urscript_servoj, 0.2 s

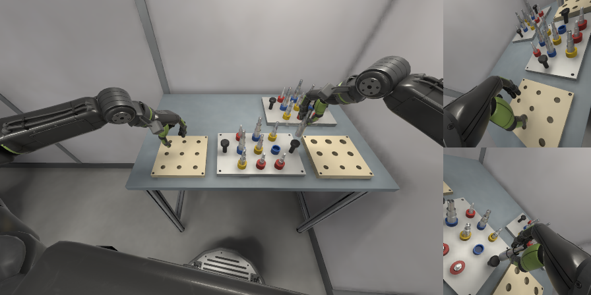R joints 85 49 -76 97 73 -66 24, 565 -191 186, 1 0 -100, 91 42 1, 11, tips 15 34 124, 23 61 125, 6 59 125, -10 43 56, -22 41 51. L joints 75 72 -77 123 68 -57 30, 448 245 127, 1 -1 -100, -90 43 -1, 46, tips 15 -16 124, 23 -78 126, 7 -77 125, -10 -41 66, -21 -39 59. Torso joints 436. Base. Camera 99 14 550, 62 12 -77, 18 -98 0
servoj([1.4801, 0.8589, -1.3236, 1.6908, 1.2771, -1.1490, 0.4148]) # right
rq_move(225) # right
set_thumb([0.015, 0.034, 0.124]) # right
set_index([0.023, 0.061, 0.125]) # right
set_middle([0.006, 0.059, 0.125]) # right
set_ring([-0.010, 0.043, 0.056]) # right
set_little([-0.022, 0.041, 0.051]) # right
servoj([1.3093, 1.2611, -1.3518, 2.1418, 1.1849, -0.9977, 0.5168]) # left
rq_move(133) # left
set_thumb([0.015, -0.016, 0.124]) # left
set_index([0.023, -0.078, 0.126]) # left
set_middle([0.007, -0.077, 0.125]) # left
set_ring([-0.010, -0.041, 0.066]) # left
set_little([-0.021, -0.039, 0.059]) # left
set_torso([0.436])
set_base([0.000, 0.000, 0.0000])

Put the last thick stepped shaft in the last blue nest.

servoj([1.4581, 0.7985, -1.3339, 1.7688, 1.2045, -1.1627, 0.5426]) # right
rq_move(255) # right
set_thumb([0.016, 0.049, 0.119]) # right
set_index([0.022, 0.052, 0.122]) # right
set_middle([0.006, 0.051, 0.121]) # right
set_ring([-0.010, 0.044, 0.055]) # right
set_little([-0.021, 0.040, 0.052]) # right
rq_move(132) # left
set_thumb([0.015, -0.016, 0.125]) # left
set_index([0.023, -0.078, 0.125]) # left
set_middle([0.007, -0.078, 0.125]) # left
set_base([0.000, 0.000, -0.0002])
